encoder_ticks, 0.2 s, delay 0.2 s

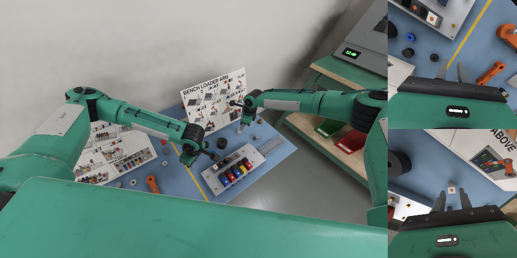R joints 85 28 -118 76 93 -60 -33, 662 -198 60, 0 0 -100, 99 -15 0, 34. L joints 73 27 -103 123 66 -82 -21, 382 49 111, 0 0 -100, -86 51 0, 25. Torso joints 754. Base. Camera 129 10 716, 58 8 -81, 14 -99 0
3020,2368,706,2915,3107,1368,1674,34,2877,2351,880,3442,2797,1115,1808,25,754,0,0,2048

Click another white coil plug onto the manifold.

3017,2369,705,2914,3106,1370,1681,34,2877,2351,880,3442,2797,1115,1808,25,754,0,0,2048
